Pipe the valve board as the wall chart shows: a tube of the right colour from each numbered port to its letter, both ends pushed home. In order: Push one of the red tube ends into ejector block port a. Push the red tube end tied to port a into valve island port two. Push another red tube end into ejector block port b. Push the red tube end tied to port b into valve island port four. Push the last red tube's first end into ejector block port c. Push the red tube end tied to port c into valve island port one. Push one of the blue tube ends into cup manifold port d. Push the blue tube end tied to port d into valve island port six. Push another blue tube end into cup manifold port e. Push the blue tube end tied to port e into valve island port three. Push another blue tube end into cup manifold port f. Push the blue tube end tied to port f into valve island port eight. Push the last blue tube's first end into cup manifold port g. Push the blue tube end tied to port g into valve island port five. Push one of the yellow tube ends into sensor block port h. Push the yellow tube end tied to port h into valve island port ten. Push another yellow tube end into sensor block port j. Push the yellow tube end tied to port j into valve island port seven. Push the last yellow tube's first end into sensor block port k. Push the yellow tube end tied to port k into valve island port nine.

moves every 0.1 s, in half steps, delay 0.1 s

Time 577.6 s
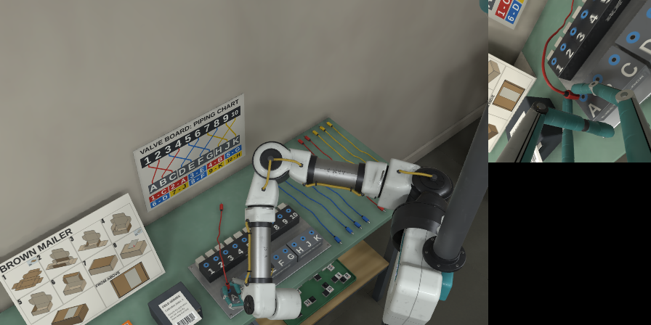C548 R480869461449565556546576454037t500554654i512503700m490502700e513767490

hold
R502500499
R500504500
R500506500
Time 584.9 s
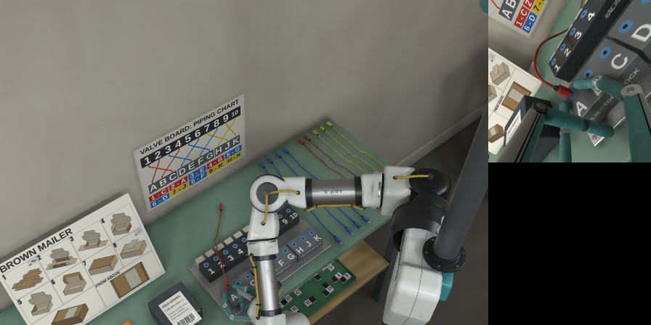C548 R480876460441547566534588468047t500554654i520501698m483501697e511780475

Ri491510503m501505503
Ri490510502m503506503
Ri492511502m504508503
Ri495511500m504509502
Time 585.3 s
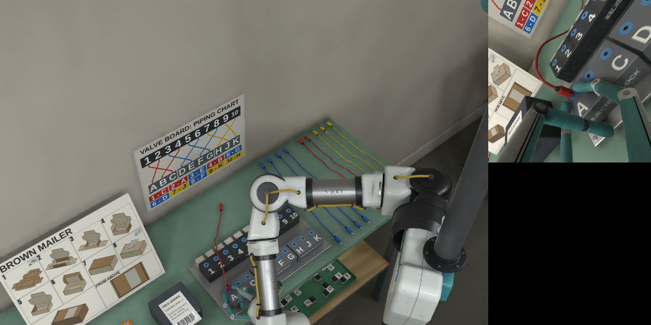C548 R481876460441546566534589468044t500554654i515503701m483504699e511780475

Ri500512499m503510501
Ri502511498m502511499
hold
hold
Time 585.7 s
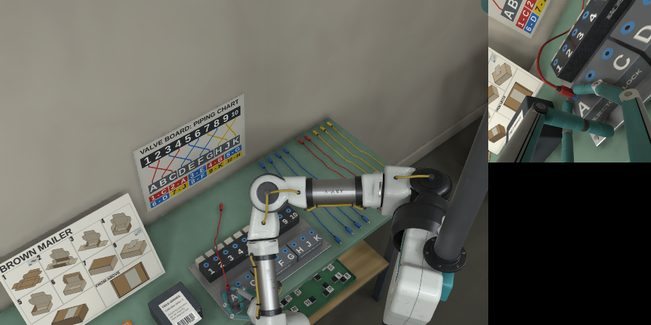C548 R480875460440546566533589468043t500554654i513505698m485505699e511780475

R503500501492500491500i507499503m497501500e501482519
R499492503482500483500i509497504m496501501
R497484507472500476500i510496504m495502501
R494476509468502473500i505499503m495504502
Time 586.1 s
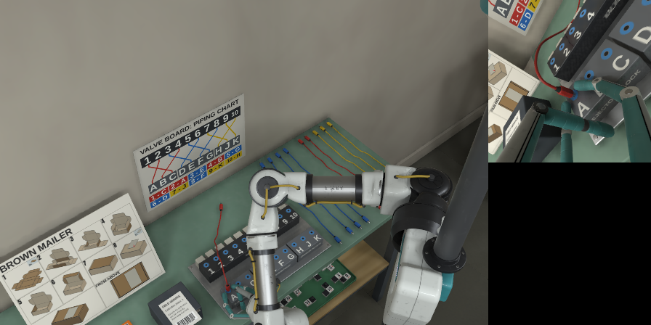C548 R480875460444556562540583461050t500554654i522502701m482504699e511775481

R494474509467502472500i497501499m497504502
R493474507466500470500i494504498m502502500
R491474508466500470500i494505497m505501499
R491474508464500471500i497505499
